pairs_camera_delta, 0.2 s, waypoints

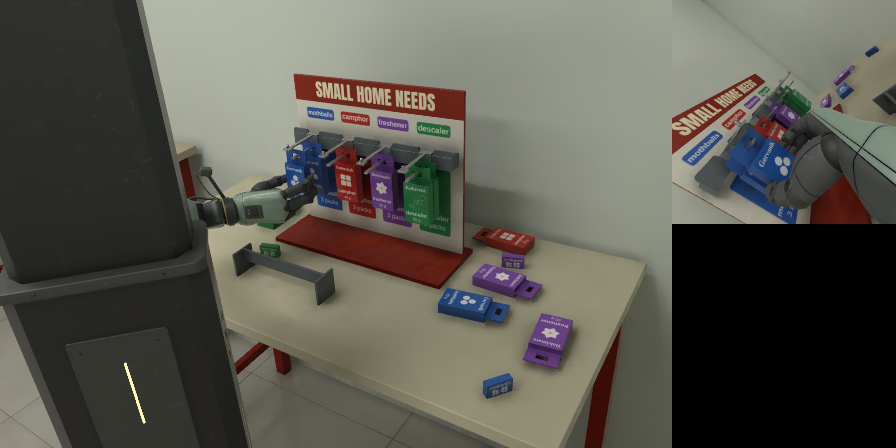R -91 -99 1456, 58 -43 69, 81 22 -54, 52, tips 20 19 149, 31 90 150, 8 90 150, -14 51 68. Base. Camera 1522, -9 -88 -47

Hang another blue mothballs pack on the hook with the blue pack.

position x=+3 y=-3 z=+4 rotation rx=+0.0 ry=+0.0 rz=+0.1 grip=-15 thumb thumb_x=+1 thumb_y=+16 thumb_z=-2 index index_x=-1 index_y=-7 index_z=-1 middle middle_x=+0 middle_y=-9 middle_z=-2 ring ring_x=+0 ring_y=+0 ring_z=+0 | base forward=+0 left=+0 turn_left=+0.0
